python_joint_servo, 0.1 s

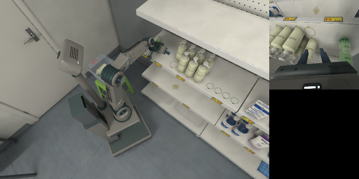R joints -9 2 18 103 -32 42 21, 563 168 1038, 67 -5 -74, -29 90 -32, 41. Torso joints 328. Base. Camera 83 -446 1890, 13 45 -88, 90 -43 -9
arm.servo_j([-0.165, 0.030, 0.311, 1.801, -0.562, 0.736, 0.360])
arm.gripper.move(0.041)
torso.move(0.328)
base.move(0.000, 0.000, 0.000)

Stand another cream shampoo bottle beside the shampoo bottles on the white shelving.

arm.servo_j([-0.181, 0.036, 0.342, 1.828, -0.482, 0.716, 0.107])
